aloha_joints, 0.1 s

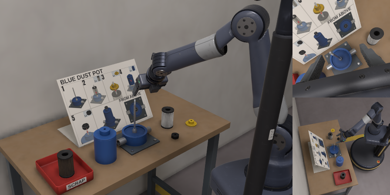R joints -44 27 91 -44 37 -111, 509 305 250, 65 5 -76, 8 -100 0, 84. Torso joints 512. Camera -720 712 866, 85 -28 -45, -31 -95 2
[-0.767, 0.474, 1.589, -0.766, 0.640, -1.930, 0.76, 0.512]

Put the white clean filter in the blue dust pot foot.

[-0.672, 0.469, 1.619, -0.788, 0.618, -1.909, 0.76, 0.512]
